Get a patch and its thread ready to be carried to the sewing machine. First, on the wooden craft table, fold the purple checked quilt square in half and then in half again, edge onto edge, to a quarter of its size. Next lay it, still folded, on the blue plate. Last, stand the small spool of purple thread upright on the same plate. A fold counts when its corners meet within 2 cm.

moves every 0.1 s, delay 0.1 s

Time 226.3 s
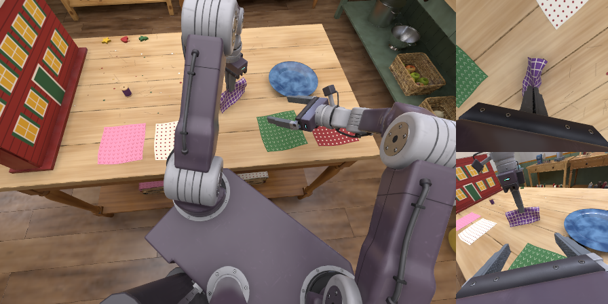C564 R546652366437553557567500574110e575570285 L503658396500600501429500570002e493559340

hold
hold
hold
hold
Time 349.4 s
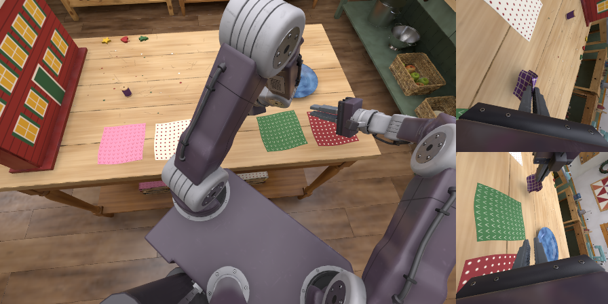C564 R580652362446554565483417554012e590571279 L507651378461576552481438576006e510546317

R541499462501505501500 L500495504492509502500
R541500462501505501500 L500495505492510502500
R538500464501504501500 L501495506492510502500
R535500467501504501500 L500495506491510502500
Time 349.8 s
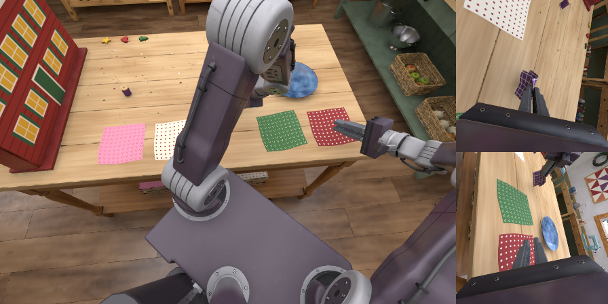C564 R597652346451551570488416553012e600569269 L507649381466581548494448585006e506544317

R530500471500503501500 L500495506491512502500
R525499476500503501500 L500496507492514502500
R517499483 L500496507492514502500
R510499490500501500500 L500496507492514503500
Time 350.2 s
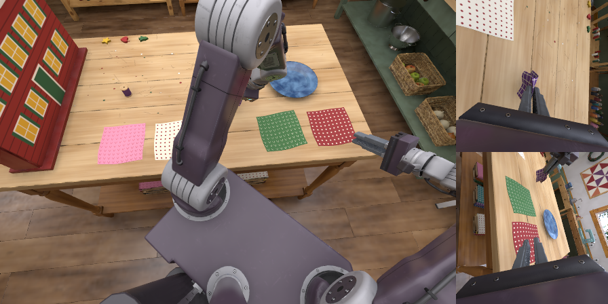C564 R608652336453550573492415553012e606569262 L507648384472586543512459590006e503543318

R504500495 L501496508493514502500
L501497507494513502500
L501497507494513502500
R500499500 L501497506494513502500
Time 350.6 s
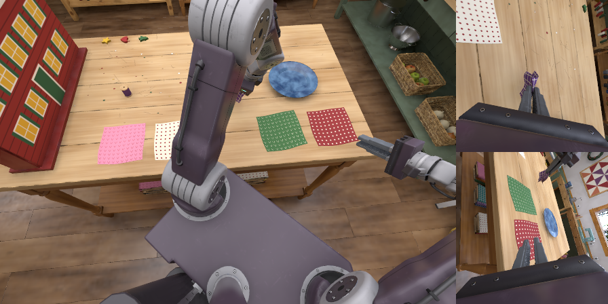C564 R609652335454550573492416553012e606569261 L508647387477589539531469590006e501543319

L501497506495512502500
L500498506495512502500
L501498507496513502500
L502498507496513503500
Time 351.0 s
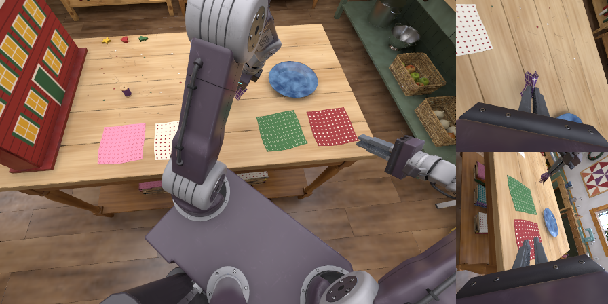C564 R609652335454550573492416553012e606569261 L508646390480591536546476586006e500544320

L502498507497513503500
L502498508497514503500
L502498507497514503500
L502498507497513503500
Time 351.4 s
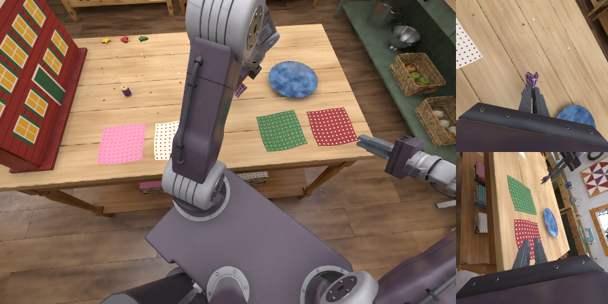C564 R609652335454550573492416553012e606569261 L510646394483592535565484574006e500545323

L502498508498513504500
L502499508499513504500
L503499508499513504500
L503499507499513504500
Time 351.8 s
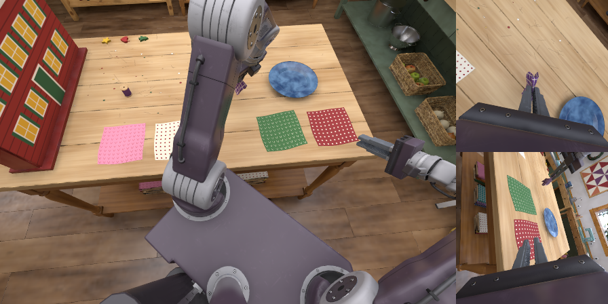C564 R609652335454550573492416553012e606569261 L511645397485592535577489562006e500546324

L503499508499513504500
L503499508500513504500
L504499508500513504500
L504499508501513504500
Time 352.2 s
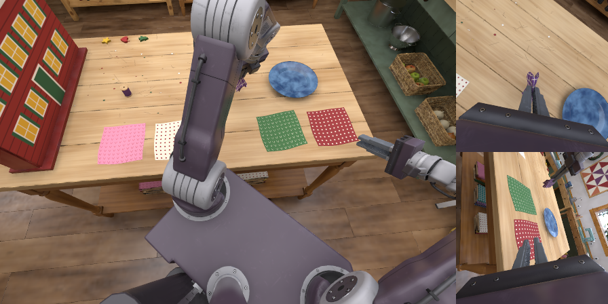C564 R609652335454550573492416553012e606569261 L512645400486592537588495546006e500548326

L504499509501513504500
L504499509501513504500
L504499509501513504500
L505499509501513504500
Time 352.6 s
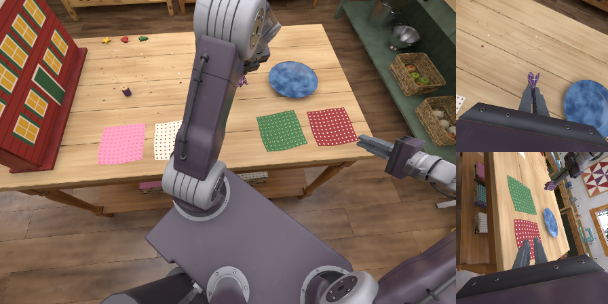C564 R609652335454550573492416553012e606569261 L514646404487591540596501528006e501549328

L505499509501513504500
L505499509501513504500
L505499509502512504500
L506498509502512504500
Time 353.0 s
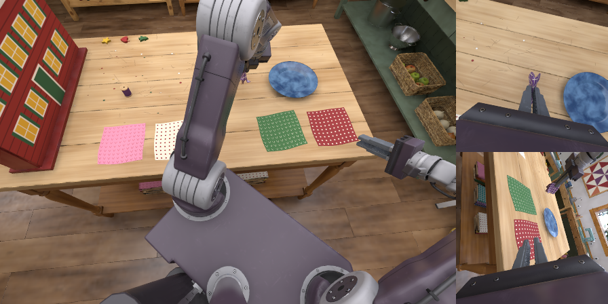C564 R609652335454550573492416553012e606569261 L517646409490589544599507508006e502551330

L506499508502512504500
L506499508502512504500
L506499509502512505500
L506499509503512506500
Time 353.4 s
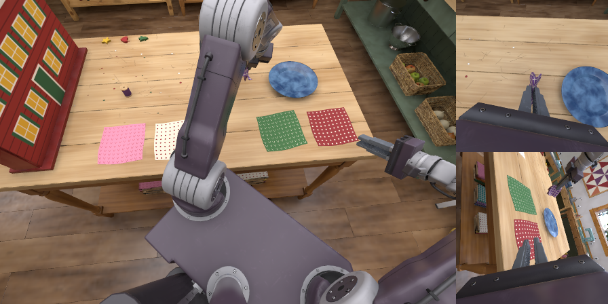C564 R609652335454550573492416553012e606569261 L520645413492588547599514490006e503552331

L507500508504512506500
L507500508504512506500
L506500509503512506500
L507499510504512506500
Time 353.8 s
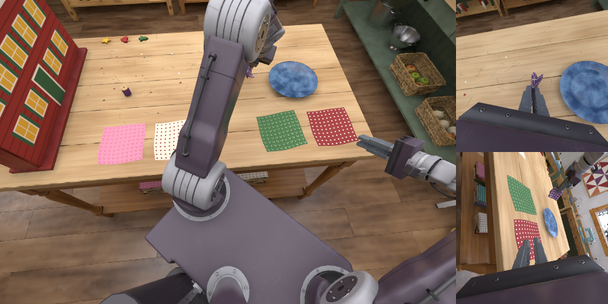C564 R609652335454550573492416553012e606569261 L522646417493585552594523476006e504554332

R499499499 L509500511505513508500
L510501512506514510500
L511501514507515511500
L511501514507515511500
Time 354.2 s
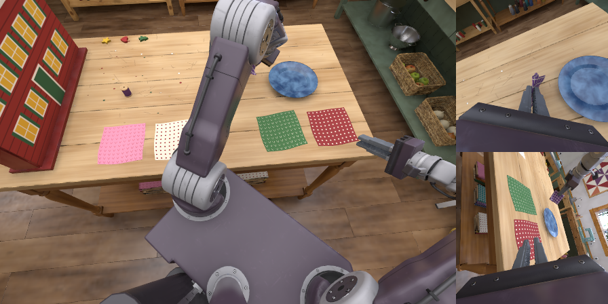C564 R609652335454550573492416553012e606569261 L526646422493580560584537460006e507556333

L512501513507514511500
L511501513507512511500
L511501513507511510500
L511501513506511510500
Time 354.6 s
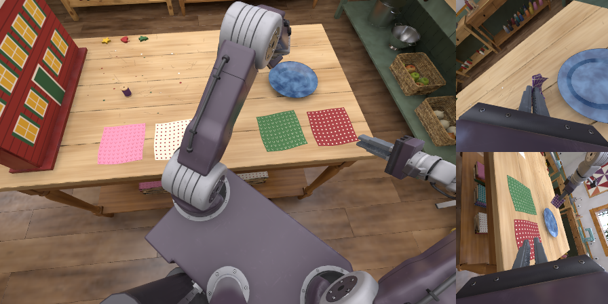C564 R609652335454550573492416553012e606569261 L532648429493572569566556449006e511562336

L510501512506511510500
L510500512505510510500
L510501511505509510500
L511501511505508509500
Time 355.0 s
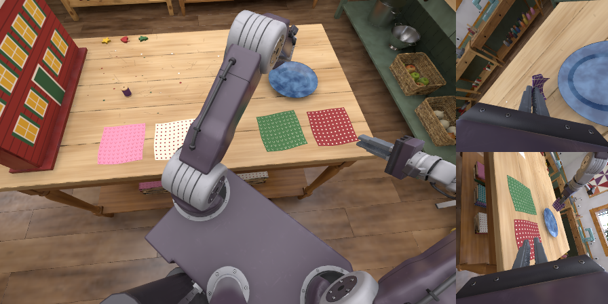C564 R609652335454550573492416553012e606569261 L536648434494566574550567445006e513565338

L511501511505507509500
L510501511505507509500
L509501510505507508500
L510501510504507509500
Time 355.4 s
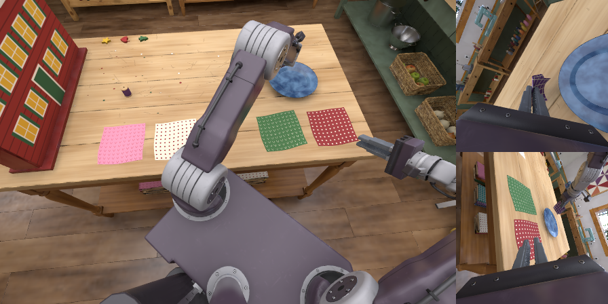C564 R609652335454550573492416553012e606569261 L541650438493560579535576445006e517571340

L514502513505508511500
L517503517507509513500
L518504518507508514500
L517503515506507512500
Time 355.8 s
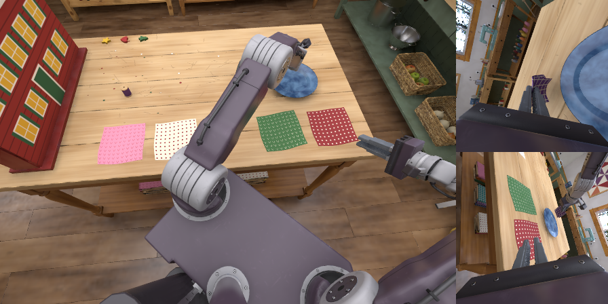C564 R609652335454550573492416553012e606569261 L548651446492552585511585449006e522583342

L510501508504504507500
hold
hold
hold
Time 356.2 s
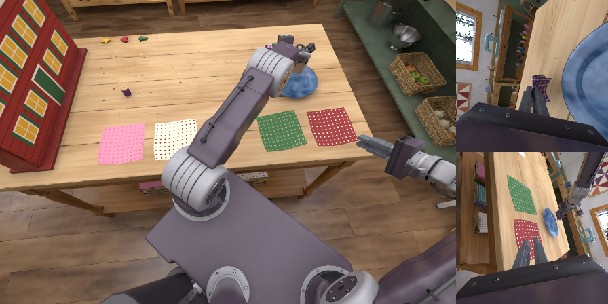C564 R609652335454550573492416553012e606569261 L551652448492548587504588452006e523588343

hold
hold
hold
R499499500
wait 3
L502505496
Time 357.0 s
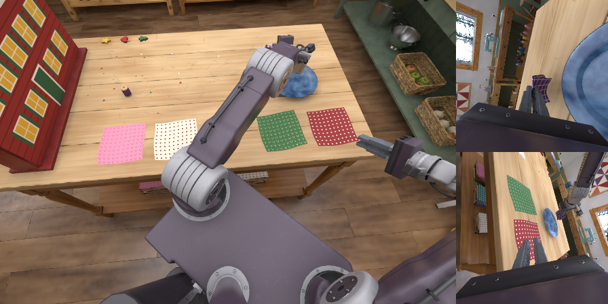C564 R609652335454550573492416553012e606569261 L551652448492548587504588452006e523588343

L504510493
L505513491
L504512491
L504509491
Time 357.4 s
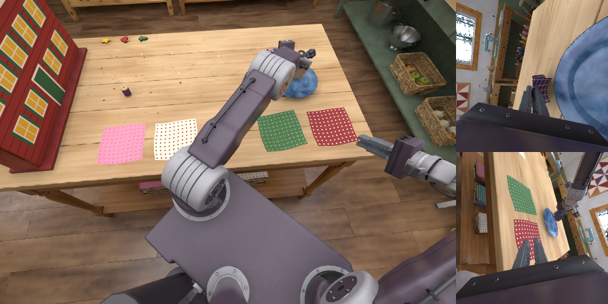C564 R609652335454550573492416553012e606569261 L553657446492548587504588452006e525590342

L505506491
L506504490
L506503488
L506502488499500500500
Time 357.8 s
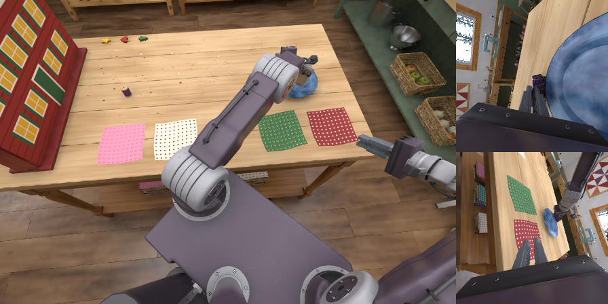C564 R609652335454550573492416553012e606569261 L556660441493548587504588452006e527591341

L507502488
L507504488499500500500
L507505488499500500500
L506505488498500500500
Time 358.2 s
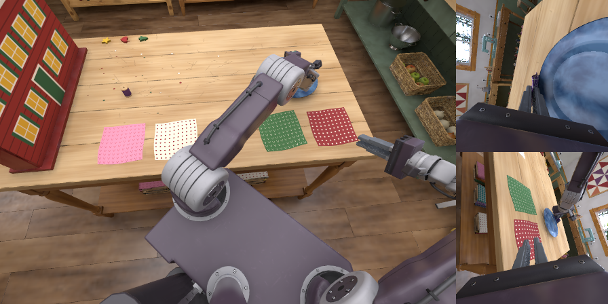C564 R609652335454550573492416553012e606569261 L558661437492549587504587451006e529590339

L506503489498500500500
L503501493498500500500
hold
hold
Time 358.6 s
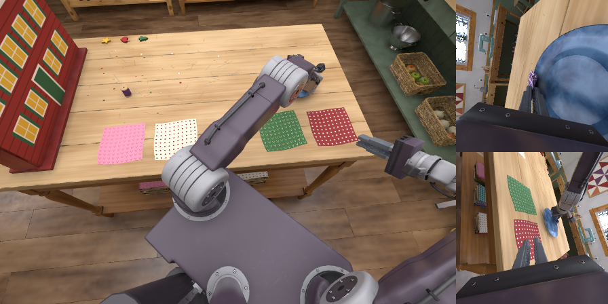C564 R609652335454550573492416553012e606569261 L561663434492552585504586448006e531590338

hold
hold
L502502496
L505504491498500500500
L506505489
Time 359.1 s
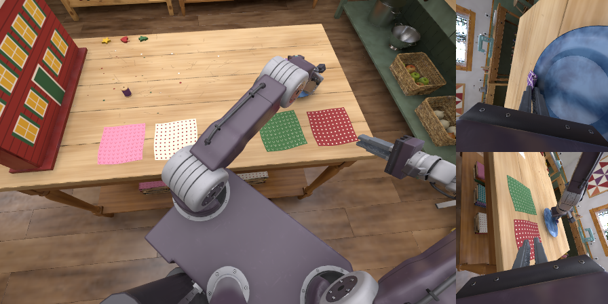C564 R609652335454550573492416553012e606569261 L562664432492553585504585448006e531590337

L507504488497500499500
L507505487496500499500
L508505487496500500500
L508504487496500500500
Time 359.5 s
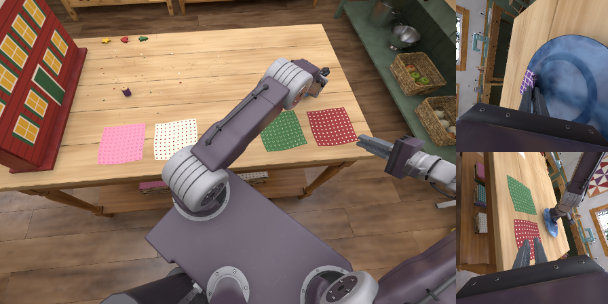C564 R609652335454550573492416553012e606569261 L565666427493557582505582444006e533590335

L507503487495500499500
hold
L500500497
hold
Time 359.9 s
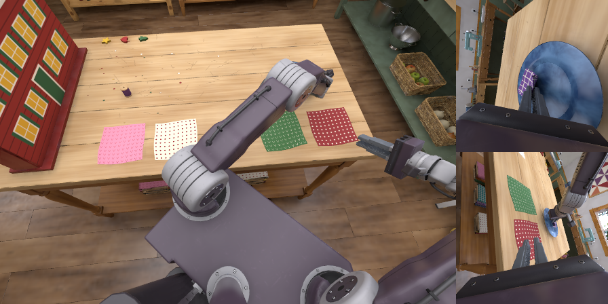C564 R609652335454550573492416553012e606569261 L567667424493560580505580440006e534589334

R499500500
hold
hold
L503500495499500500500
L507501491498500500500
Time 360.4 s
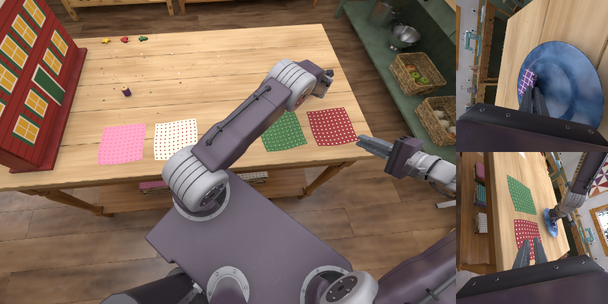C564 R609652335454550573492416553012e606569261 L567667424493560579506580440006e534589334

L509502489498500500500
L508502489498500500500
L507501490497500500500
L506500491
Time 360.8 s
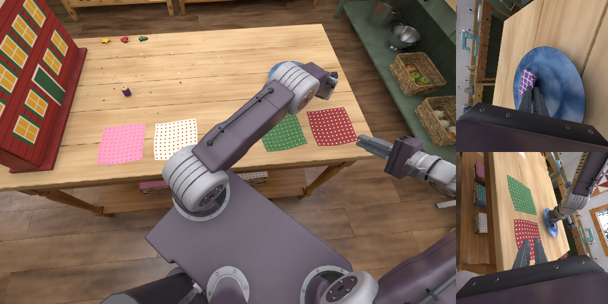C564 R609652335454550573492416553012e606569261 L571668420493563578505578438006e536590332

L504500494498500499500
L503500496497500499510
L501498497497500500506
L500497497498500500511
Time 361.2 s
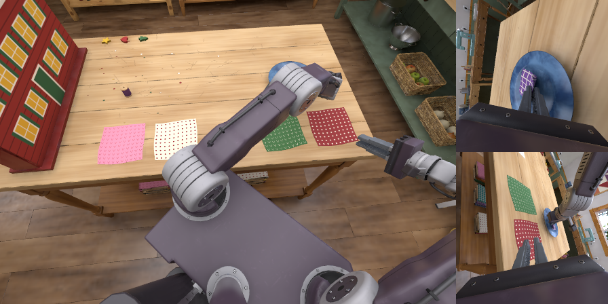C564 R609652335454550573492416553012e606569261 L573669418493565575506576435011e536590331

L499496497498500500500
L499496496498500500520
L499495495498500499500
L499496494497500499504
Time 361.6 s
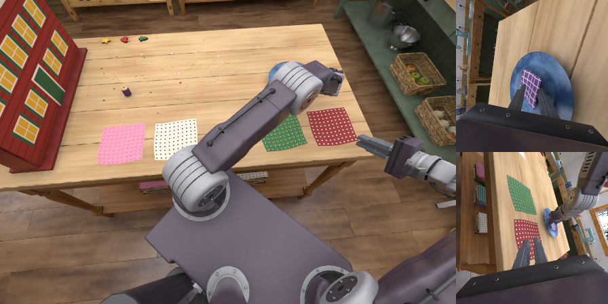C564 R609652335454550573492416553012e606569261 L574667416493568573506574433032e536588331

L499495494
L499495494
hold
hold
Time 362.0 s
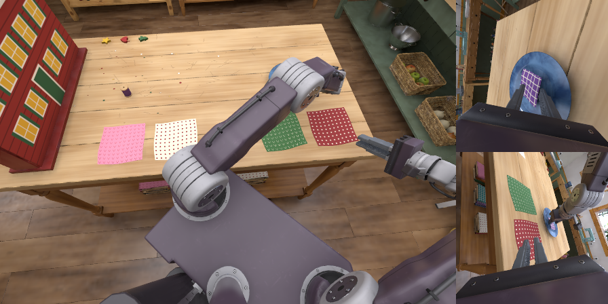C564 R609652335454550573492416553012e606569261 L574666414494570572506572431036e536585330

hold
hold
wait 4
L499495498500499500500
L499490495499498500503
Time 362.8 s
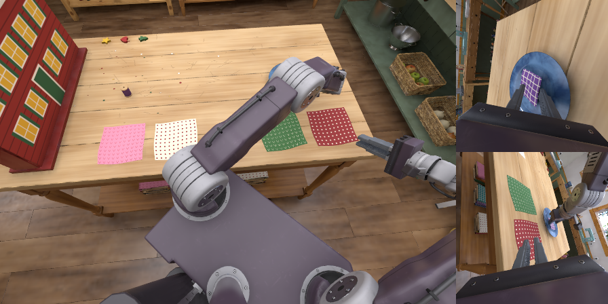C564 R609652335454550573492416553012e606569261 L574666414494570572506572431036e536585330

L499486493499496500500
L499484493499494499500
L498485494499495497500
L496486496499497495500
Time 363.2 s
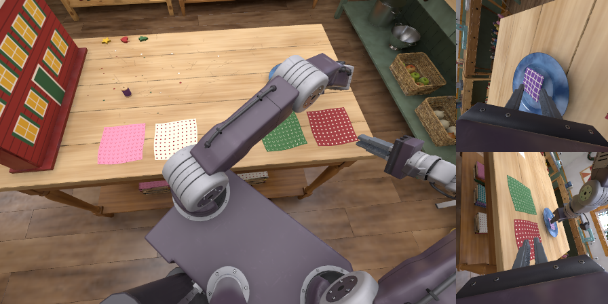C564 R609652335454550573492416553012e606569261 L574659411490571570513570430039e536581328

L494487496498497493500
L492486495498495491503
L491486494498493489500
L491486493498492488505
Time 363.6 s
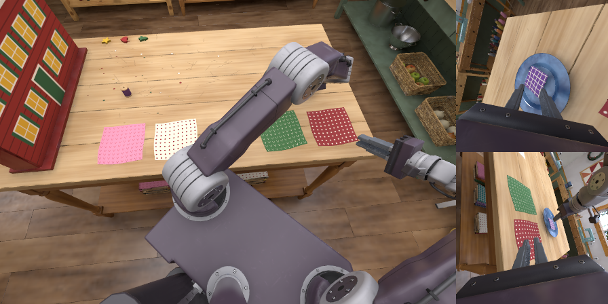C564 R609652335454550573492416553012e606569261 L572654410494573568524567430042e533574327

L489487492498490486500
L487487492497488485500
L485486493496486484500
L481486493496483483504
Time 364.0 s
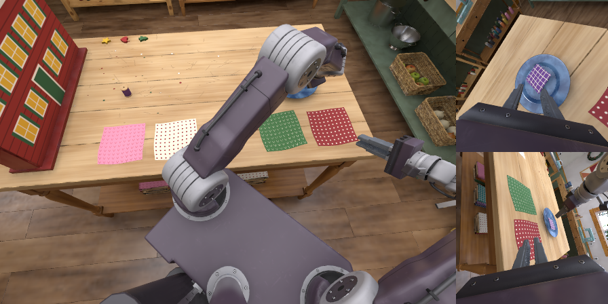C564 R609652335454550573492416553012e606569261 L566648406500577564551555434044e526563325

L475487495494478481500
L469487497493473480503
L463487499492468478500
L458488499491464477503
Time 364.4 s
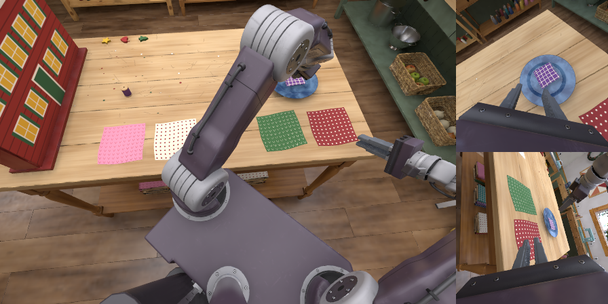C564 R609652335454550573492416553012e606569261 L554643405501582557586528457051e517554325

L454491499491461477500
L452493498491458477503
L448494498490454477500
L446495498489452479500
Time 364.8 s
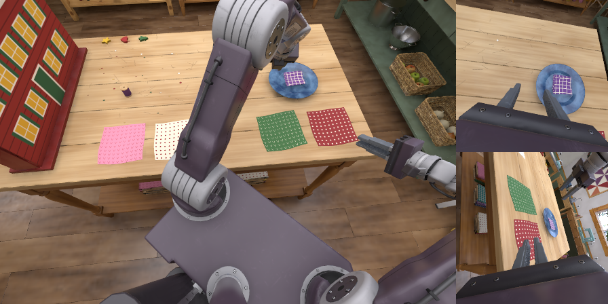C564 R609652335454550573492416553012e606569261 L534639405500589545598492516057e505549325

L452497498492458483500
L461498498495466488500
L466498497496471490500
R500499499 L467498497496472490503
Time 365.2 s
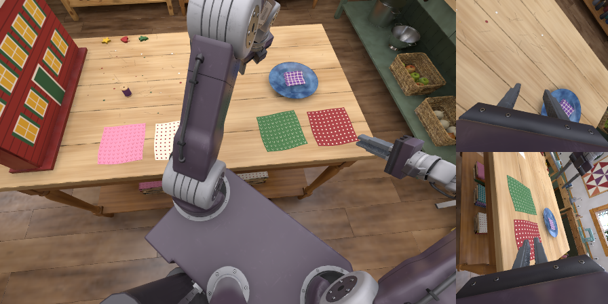C564 R609652335454550573492416553012e606569261 L516639404498593536572476565057e498547326

L466499497498472491500
L465499497499472491500
L465499496500472491500
L464500496500471491500
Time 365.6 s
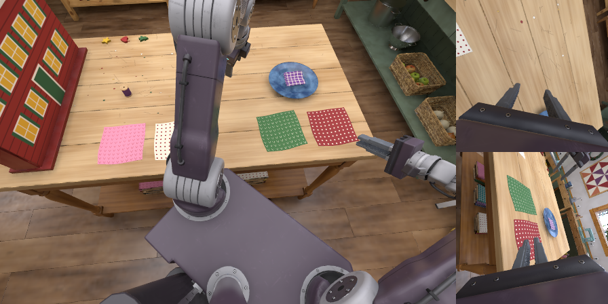C564 R609652335454550573492416553012e606569261 L502639403498594533535470589060e491545325

L463500496501471491500
L461501495502471490503
L461502494502470490500
L458502493502468490504
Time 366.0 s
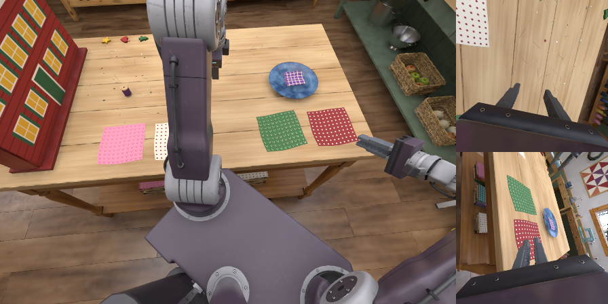C564 R609652335454550573492416553012e606569261 L486639402498594534489466593063e485543323

L444505492503460487500
L430507490504452484500
L425507488504453484500
L427507488505458486500
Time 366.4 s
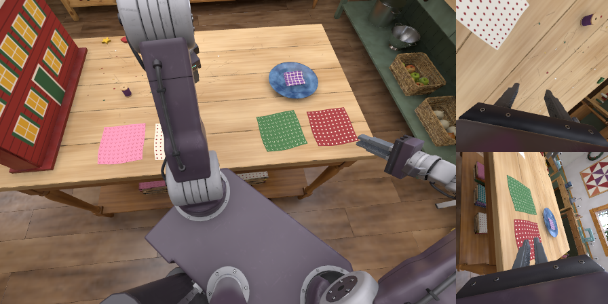C564 R609652335454550573492416553012e606569261 L462642399497593536435471570064e477543322

L431507489505463487500
L434507490506467489500
L437507491507471490500
L440507491507475491500
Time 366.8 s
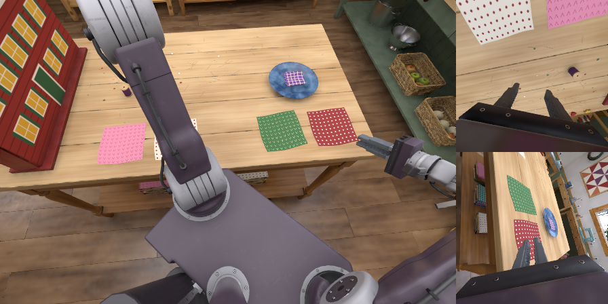C564 R609652335454550573492416553012e607569262 L430645395494591542403485519064e461546322

L444507492507478492500
L447507492508481493500
L451507492508484494500
L457506493507488495500
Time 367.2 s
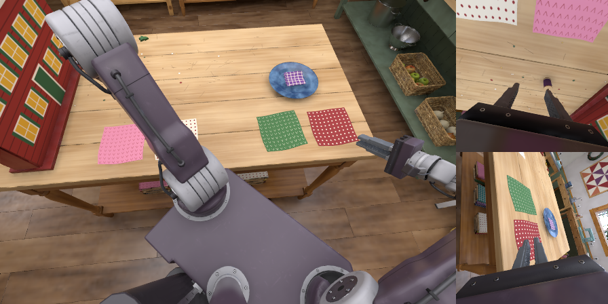C564 R609652335454550573492416553012e607569262 L408649392492587549401497489064e449552321

L474503496505493497500
hold
L500499500
hold
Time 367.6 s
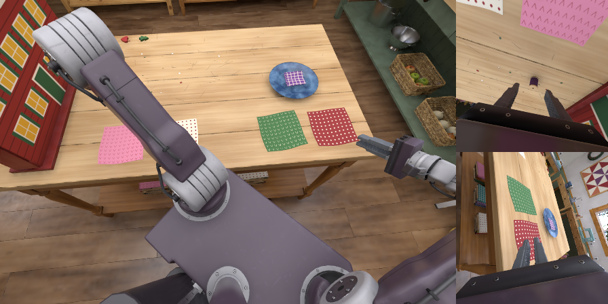C564 R609652335454550573492416553012e607569262 L401650391492585553402501483064e445555320

L499500501
L493507511
L489516521
L491524521
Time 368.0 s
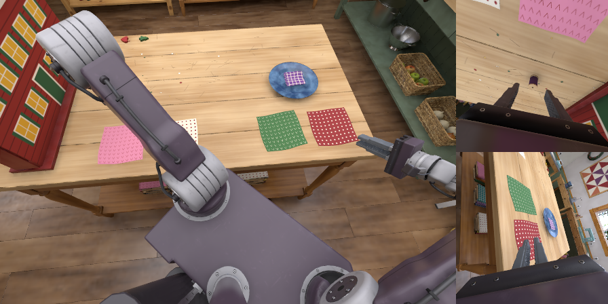C564 R609652335454550573492416553012e607569262 L399652394491585552401501483064e444557322

L495527517
L497527513500500501500
L498525512
L499520510
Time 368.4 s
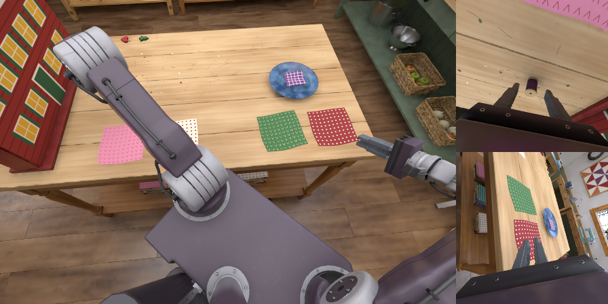C564 R609652335454550573492416553012e607569261 L397664401491585552401500483064e440567329

L499515508
L499508505
hold
hold
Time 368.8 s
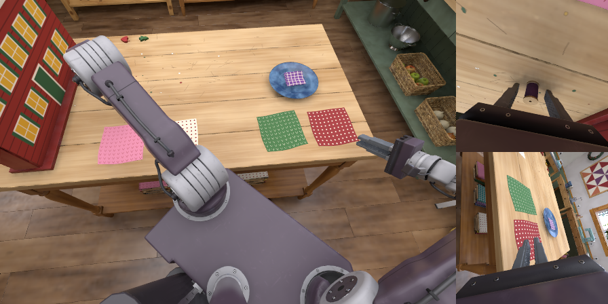C564 R609652335454550573492416553012e607569261 L396670405491585552401500483064e438574332

L501498498501500500460
L500498498500500500460
L500499499500500500461
hold
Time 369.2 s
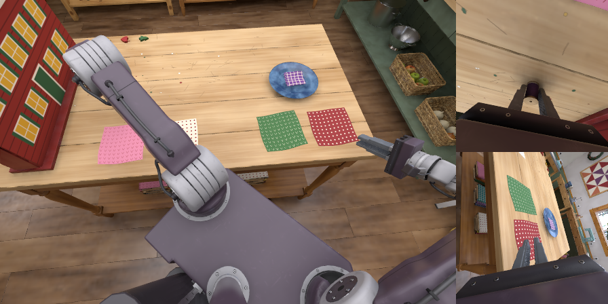C564 R609652335454550573492416553012e607569262 L396670405491585552401500483031e438574332

L500498499
L500491499
L500483499
L501472499
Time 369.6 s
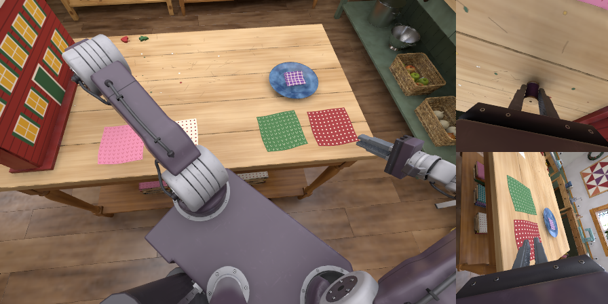C564 R609652335454550573492416553012e607569261 L396667404491585552401500483030e439572331

L501466499
L501475498
hold
hold
